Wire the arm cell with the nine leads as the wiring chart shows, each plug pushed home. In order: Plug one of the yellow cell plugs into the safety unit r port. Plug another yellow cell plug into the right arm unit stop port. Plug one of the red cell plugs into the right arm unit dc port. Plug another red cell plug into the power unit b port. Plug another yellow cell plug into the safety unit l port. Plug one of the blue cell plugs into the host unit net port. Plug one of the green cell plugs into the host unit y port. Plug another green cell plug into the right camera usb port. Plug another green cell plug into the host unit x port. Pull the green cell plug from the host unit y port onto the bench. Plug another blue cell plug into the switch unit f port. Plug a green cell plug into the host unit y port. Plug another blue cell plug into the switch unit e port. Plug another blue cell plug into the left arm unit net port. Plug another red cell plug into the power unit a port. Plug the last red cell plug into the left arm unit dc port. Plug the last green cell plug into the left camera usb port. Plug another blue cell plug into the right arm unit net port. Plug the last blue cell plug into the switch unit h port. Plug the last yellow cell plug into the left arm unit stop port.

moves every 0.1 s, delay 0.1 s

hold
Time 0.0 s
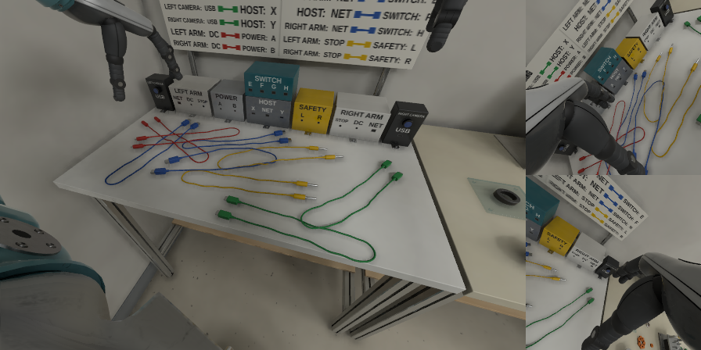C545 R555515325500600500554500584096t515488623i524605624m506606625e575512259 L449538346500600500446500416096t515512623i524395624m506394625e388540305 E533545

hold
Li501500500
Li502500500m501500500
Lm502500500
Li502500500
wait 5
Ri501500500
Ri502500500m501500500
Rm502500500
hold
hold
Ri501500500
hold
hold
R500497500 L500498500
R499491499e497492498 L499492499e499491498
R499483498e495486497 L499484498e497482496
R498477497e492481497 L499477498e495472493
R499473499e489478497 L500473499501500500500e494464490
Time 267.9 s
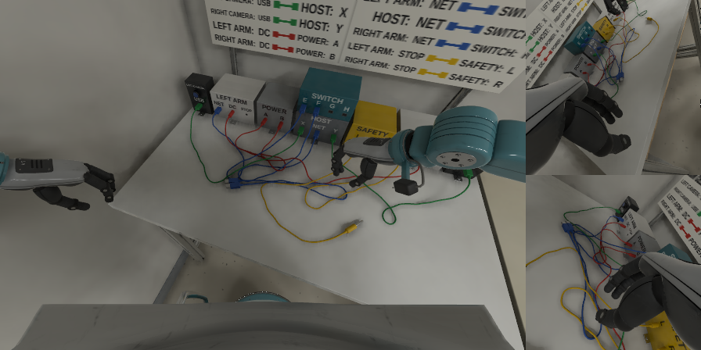C556 R547603319497600497445501583028t516525624i524568625m507569625e628547263 L413597300500600500417500445028t515475624i524432626m507432625e365531225 E500555

R439511513500516503500e452525553 L503502498500504500500
R439510513499516503500e446525548 L503502498499504500500
R439511513499516502500e440524542 L504502498499504500500
R439511513500515502500e436521535 L504502498500504500500
R440513512500514502500e435519527 L503503497500504500500
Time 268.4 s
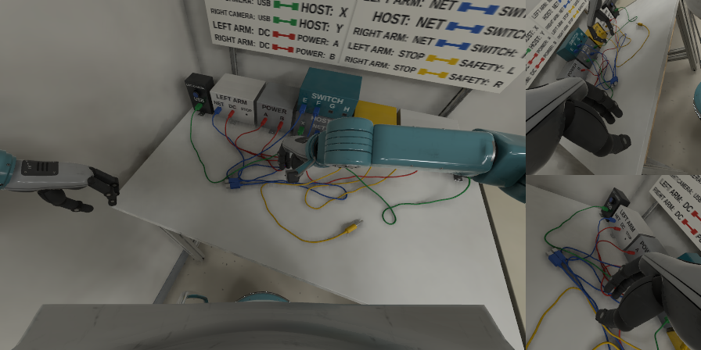C556 R514609326492600497471500596028t516526624i524568625m507569625e601559290 L415598299500600500413500451028t515475624i524432626m507432625e365532226 E500555

R441515512500512502500e435518519 L503503497500504500500
R447518511500510501500e441516511 L503503498500504500500
R455519509500508501500e449513504 L503503498500504500500
R466517507500506501500e461510500 L503502498500503500500
R476514505500504501500e473507499 L503502498500502500500
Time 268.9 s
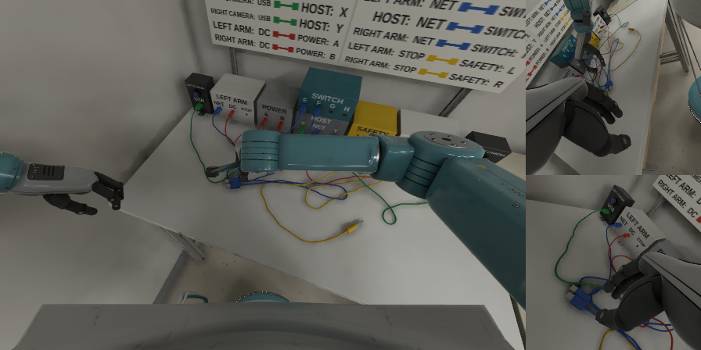C556 R485617331488599498489501599028t516526624i524568625m507569625e569568300 L417600297500600500409500458028t515475624i524432626m507432625e365533228 E500555

R488509503
L501500500
hold
hold
hold
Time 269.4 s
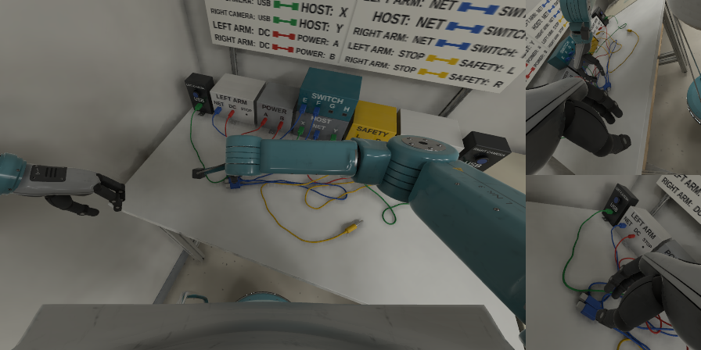C556 R481620333488599499492500600028t516526624i524568625m507569625e562570299 L417600297500600500409500459028t515475624i524432626m507432625e364533228 E500555

hold
R500500501 L500500501
hold
R500500501
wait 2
R508505499501499500500t499503500i500497500m500497500
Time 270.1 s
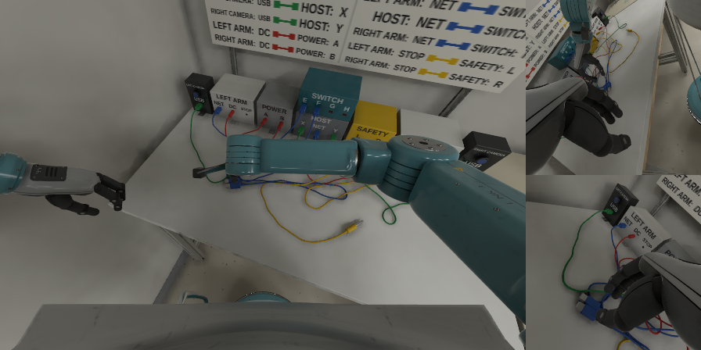C556 R481620333488599499492500600028t516526624i524568625m507569625e562570299 L417600297500600500409500459028t515475624i524432626m507432625e364534228 E500555

R515511498501498500500t499506500i500495500m500495500
R518517498500498500500m500495500
R517521499500498500500t500503500i499499500m500499500
R511523499t501506498i499497499m500497499
R504520500t500502500i500499500m500499500
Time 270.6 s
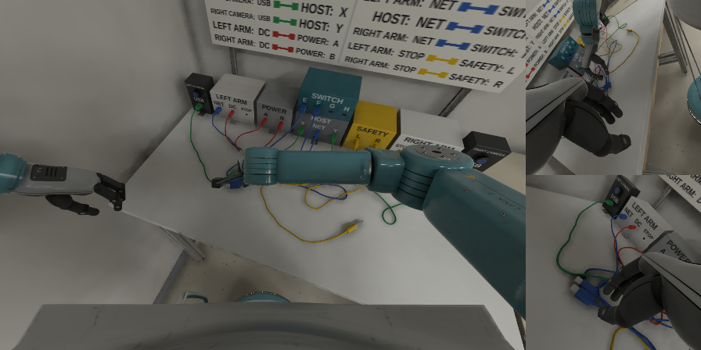C556 R488628332488599499488500599018t515531624i524564625m507564625e569573297 L417600297500600500409500459028t515475624i524432626m507432625e364534228 E500555

R500516500t501505499i500497500m500496499
R500511500t500498501i500500501m500499501
R500506500t500503500i500496500m500496500
Ri500495500m500496501
Rt500504500i500494500m500495500
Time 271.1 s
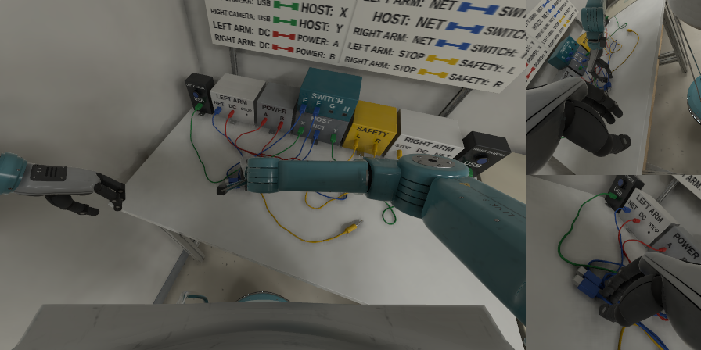C556 R488633333488599499489499599009t515535624i524559625m507560625e569576295 L417600297500600500409500459028t515475624i524432626m507432625e364534228 E500555

Rt500503500i500495500m500495500
Rt500503501i500494500m500494500
Rt500503501i500494500m500494500
Rt500504500i500494499m500499499
Rt500507499i500499499
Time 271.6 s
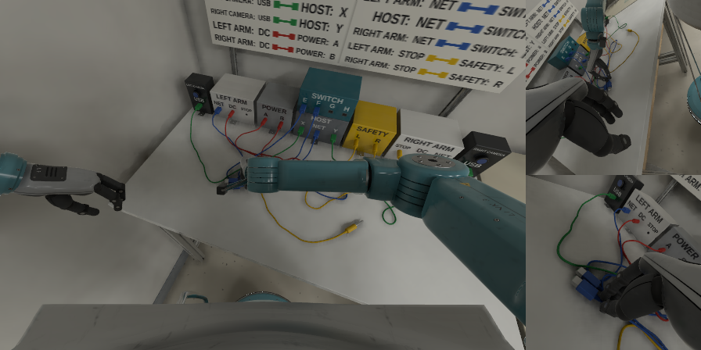C556 R488633333488599500489499599000t516539625i524552626m507555626e569576295 L417600297500600500409500459028t515475624i524432626m507432625e364534228 E500555

hold
hold
Rt500504500
Rt500502499i499498500m499499500
Rt500506498i499496499m499497499
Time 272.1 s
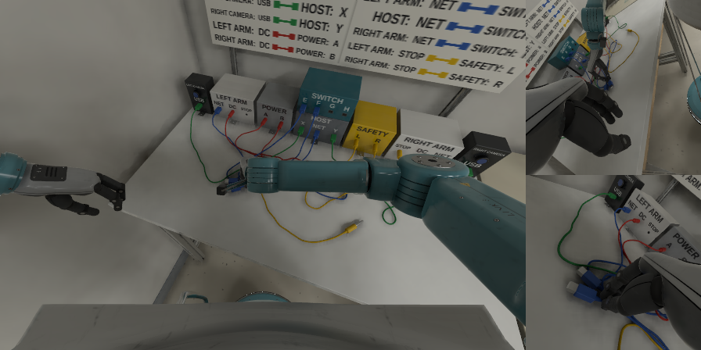C556 R488633333488599499489499599000t515544625i524553626m507556625e569576295 L417600297500600500409500459028t515475624i524432626m507432625e364534228 E500555

hold
Ri499496498
hold
Rt501504498
hold
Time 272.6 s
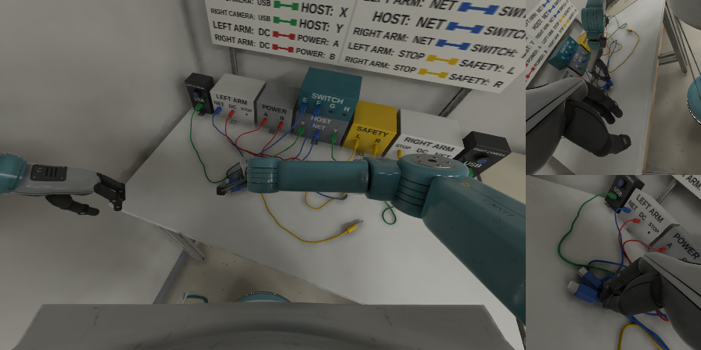C556 R488633333488599499488499599000t514546624i524552625m506555624e569576295 L417600297500600500409500459028t515475624i524432626m507432625e364534228 E500555

R501502496
R502501491e503499500
R502501487
R502501487
R501501490t501501500i499498500m500499500
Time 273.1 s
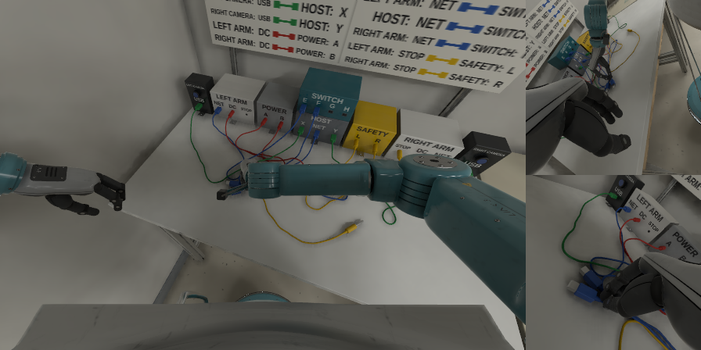C556 R489633329488599499488499599000t514546623i524552625m506555624e570576295 L417600297500600500409500459028t515475624i524432626m507432625e364534228 E500555

Rt501494500i500504500m500503500
Rt501487501i501510501m500507501
Rt501487501i502512501m500507501
Ri500507500
hold
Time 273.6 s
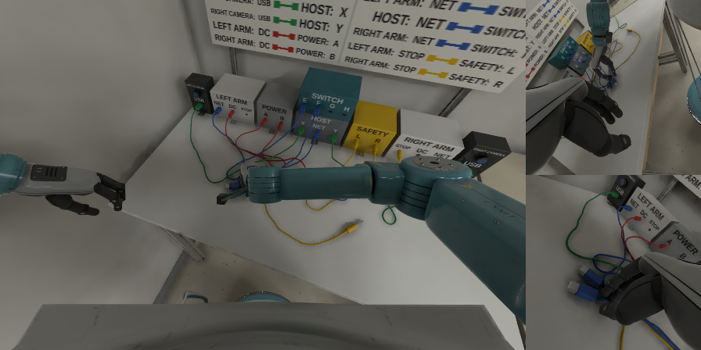C556 R489634327488599499489500599014t515533625i525562626m506561625e571577295 L417600297500600500409500459028t515475624i524432626m507432625e364534228 E500555

R500500500
hold
R500495500t500498500i500502500m500503500
R500488500t500499500i500501500m500501500
R496479500500496500500t500494500i500506500m500506500
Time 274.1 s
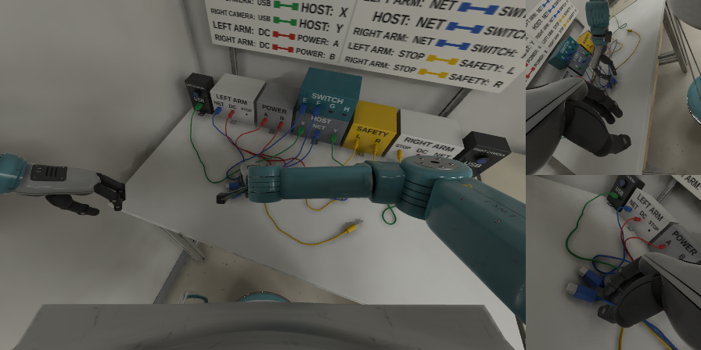C556 R489631327488599499489500599018t515531625i524563625m506563625e571576295 L417600297500600500409500459028t515475624i524432626m507432625e364534228 E500555

R489472499500490500500
R485473498500491500500e493483510
R483479498
R488488499
R495495500
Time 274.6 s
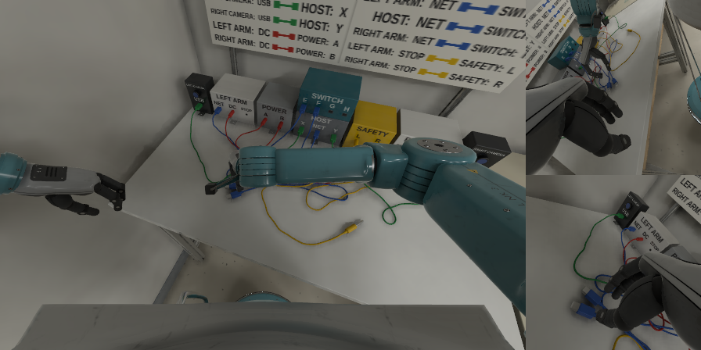C556 R483620326488599498478499598028t515526625i524568625m506568625e568570299 L417600297500600500409500459028t515475624i524432626m507432625e364534228 E500555

hold
hold
R500506499500494500500t500503500i500499500m500499500
R500513499500489500500t500504500
R500518499499487500500t501509498i499497499m500497499
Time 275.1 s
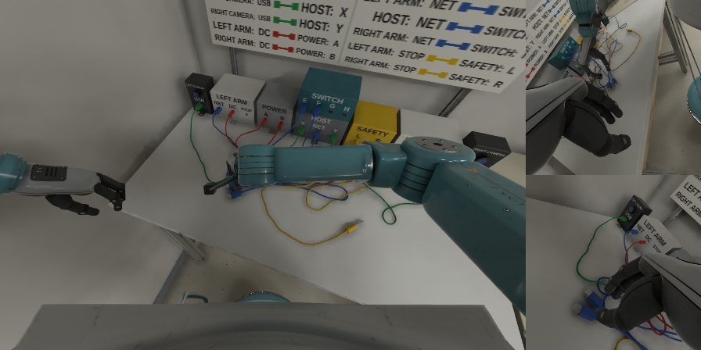C556 R482621326488599497473500596027t515527625i524568625m506568625e568570299 L417600297500600500409500459028t515475624i524432626m507432625e364534228 E500555

R500521500499488500500t500502500i500499500m500499500
R500522500500493500500t500498500i500498500m500498500
R500522500
R500517500i500499500m500499500
R501513500t500502500i500498500m500498500e499503498
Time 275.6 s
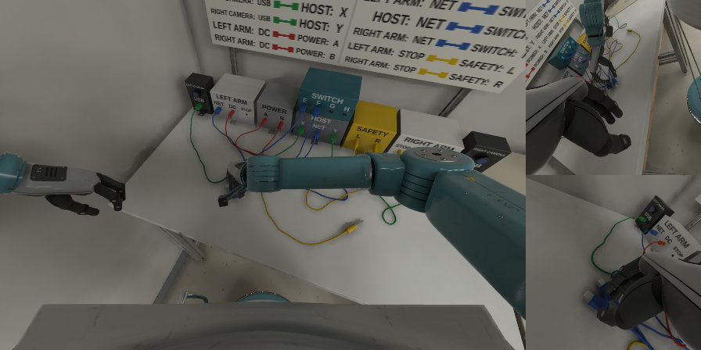C556 R482631326489599495460500592021t515528624i524565625m506563624e570574297 L417600297500600500409500459028t515475624i524432626m507432625e364534228 E500555

Rt500505500i500496500m500499502
R502510499
R502510499t500505500i500498501m500501503
Rt500499500i500498501m501507504
Ri500497501
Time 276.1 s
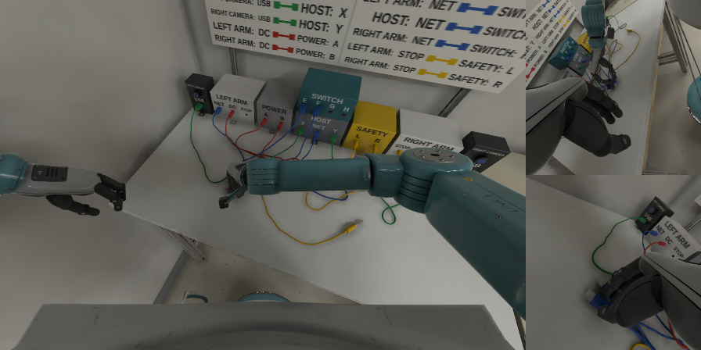C555 R482633327488599497460498592011t515532625i523559625m506556622e569574297 L417600297500600500409500459028t515475624i524432626m507432625e364534229 E500555

Ri500496500
Rt500502500i500499500m500506504
Rt500509498i500498499m500504503
hold
hold
R502505499t500503499i500499499m500502501
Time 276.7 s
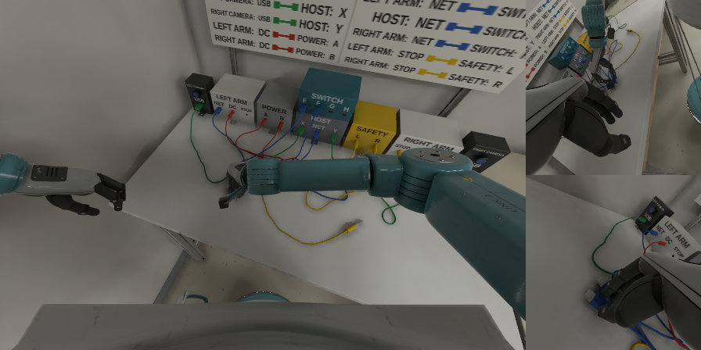C555 R482633327488599496460499592010t515532624i524557625m506556621e569574297 L417600297500600500409500459028t515475624i524432626m507432625e364534229 E500555

R502502499t500499500i499500500m500499500
R502499497t500498500i500501500m500501500
R503495496t500497500i500502500
R502495497t500497500i500503500m500503500
Rt500495500i500507500m500506501
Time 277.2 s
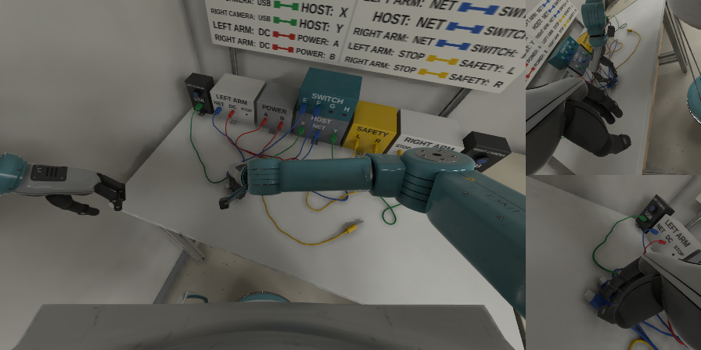C556 R483632325489599495460500592013t515531624i524558625m506557622e570574297 L417600297500600500409500459028t515475624i524432626m507432625e364534228 E500555

Ri500508500m500508502
Rm500506503
Rt500499500m500504502
R500498499
R500494498500501500500m500502501
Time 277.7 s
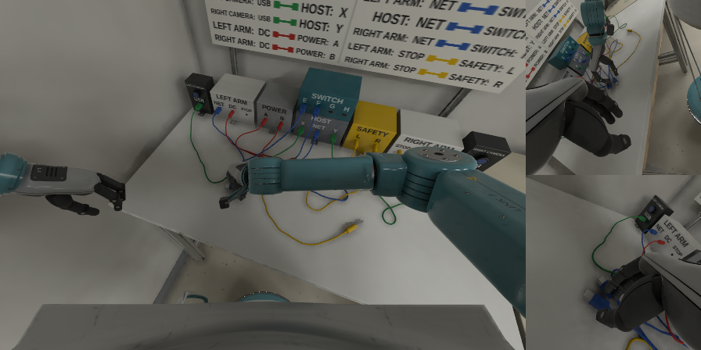C556 R483631325489599495461500592026t515526624i524567625m506566624e570573297 L417600297500600500409500459028t515475624i524432626m507432625e364534228 E500555

R500491498500503500500
R500492498500504500500
R500497498500503500500
R500505498
R500510499
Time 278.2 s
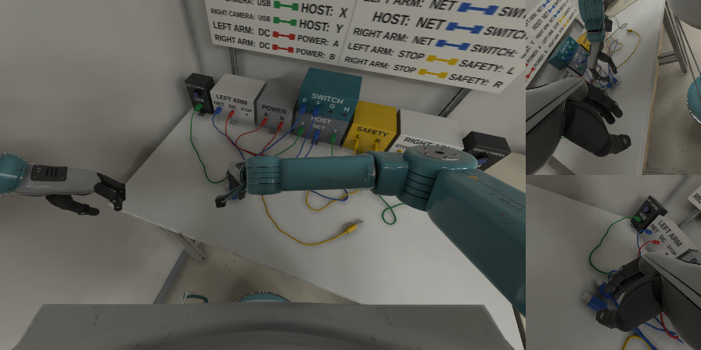C556 R483628324489599496465500594027t515526624i524567625m506568625e570573297 L417600297500600500409500459028t515475624i524432626m507432625e364534228 E500555

R499511500
R499510500
R500510500
R501511500t500504500i500496500m500497500
Rt500505500i500495500m500496500
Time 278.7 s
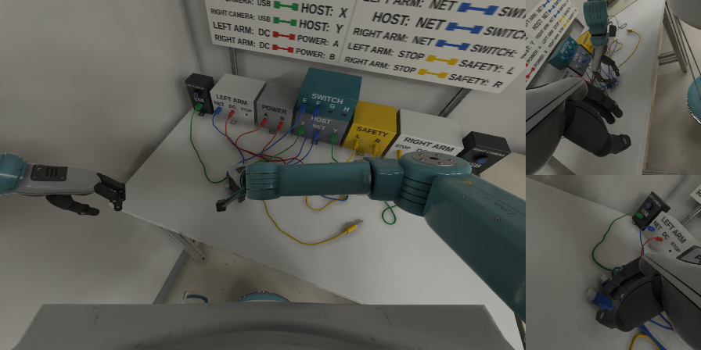C556 R482633324488599496465500594027t515526624i524567625m506566625e570576296 L417600297500600500409500459028t515475624i524432626m507432625e364534228 E500555

Rt500505500
Rt500504500i500495500m500497501
R501504499t500504500i500495500m500497501
Rt500504500i500495500m500497501
Rt500499500m500502501
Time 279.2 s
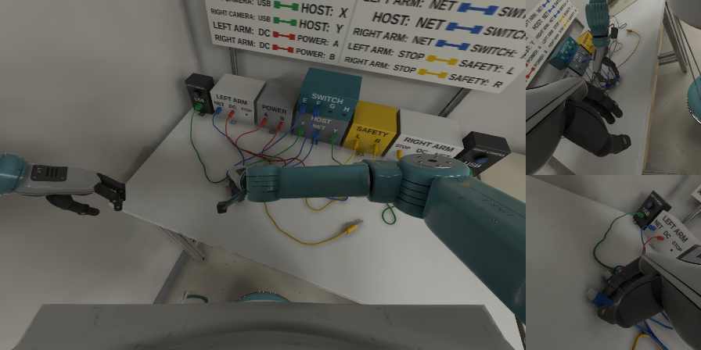C556 R482634324488599496465499594015t515531625i524561626m506560625e570576295 L417600297500600500409500459028t515475624i524432626m507432625e364534228 E500555

Rt500507498i499497499m500498499
Rt501517494i498493497m500494497
Rt503526490i498489495m499490495
hold
Ri498489496
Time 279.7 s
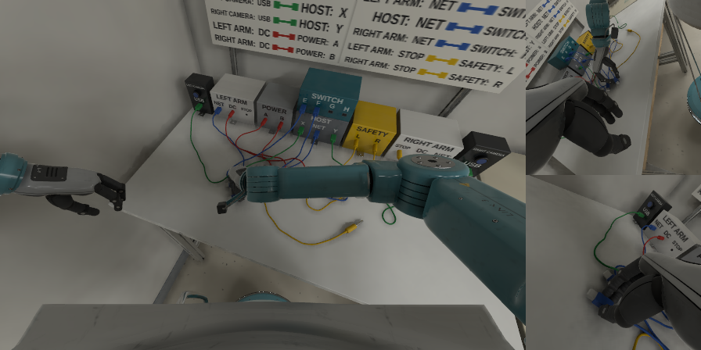C556 R482634324488599496465499594011t515533624i524559625m507559624e570576295 L417600297500600500409500459028t515475624i524432626m507432625e364534228 E500555

hold
hold
R501495500e501494504
R502485500499501500500
R505473500500504500500t502520493m500492497
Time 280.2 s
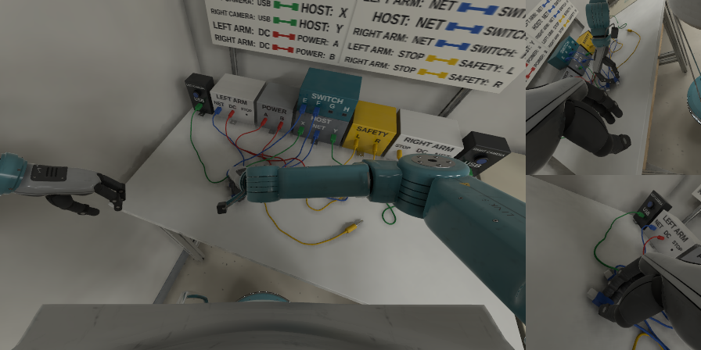C556 R483633324488599496465500594011t515534624i523559625m506559624e570575296 L417600297500600500409500459028t515475624i524432626m507432625e364534228 E500555

R510467500500508500500t501516495i499491497m500494498
R521468500500511500500t501517494m500493497
R531473499499514500500t502520493i498490496m499491496e520488501
R539482499499516499500t502522492i498489496m499490496e525492498
R544491499500517499500t503523491i498488496m499489495e528497494
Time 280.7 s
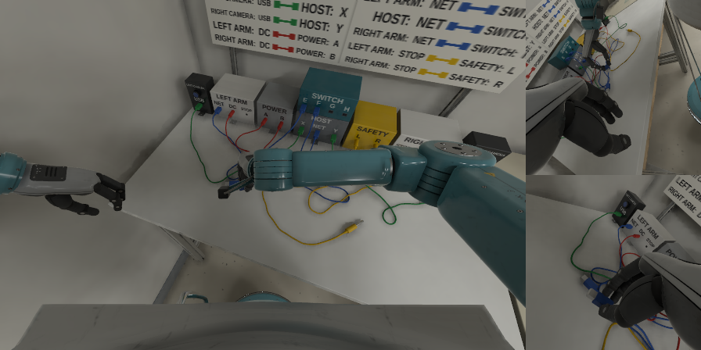C556 R493617323487599498483500599011t515533624i524559625m506559625e579569297 L417600297500600500409500459028t515475624i524432626m507432625e364534228 E500555

R546497499500518499500e529501490
R547499499500520500500e528501488
R547500499500521500500e526501488
R547501499500521499500e525501487
R546500500499522499500e523500487
